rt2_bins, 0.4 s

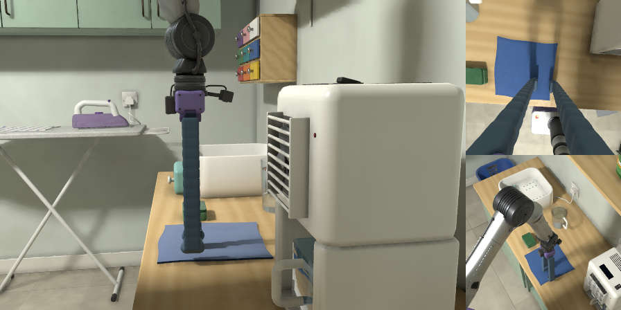R 186 -584 45, 0 1 -100, -100 5 0, 45. Camera -682 -554 357, 98 -13 -16, -14 -99 -1

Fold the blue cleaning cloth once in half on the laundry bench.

0 128 127 110 128 128 128 194
